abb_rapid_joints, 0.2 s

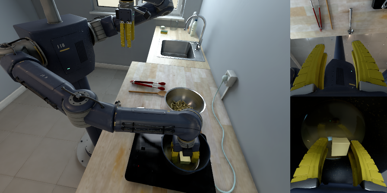R joints 86 5 -89 37 -125 93 -115, 831 -77 79, 17 4 -98, 85 50 17, 57. L joints 113 36 -69 125 -102 134 75, 364 150 397, -1 0 -100, 46 -89 -1, 71. Camera 805 -385 675, -38 62 -69, 84 55 4
T_ROB_R: MoveAbsJ [85.8,4.7,-88.8,37.2,-124.6,92.7,-115.2], vmax, fine, tool0;
T_ROB_R: g_MoveTo 56.6;
T_ROB_L: MoveAbsJ [113.5,36.4,-69.3,124.6,-102.4,133.7,74.7], vmax, fine, tool0;
T_ROB_L: g_MoveTo 70.6;

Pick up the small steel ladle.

T_ROB_R: MoveAbsJ [86.7,5.2,-89.0,38.2,-124.4,93.5,-115.1], vmax, fine, tool0;
T_ROB_R: g_MoveTo 56.0;
T_ROB_L: MoveAbsJ [108.6,34.7,-72.2,124.9,-107.0,129.4,76.6], vmax, fine, tool0;
T_ROB_L: g_MoveTo 68.2;
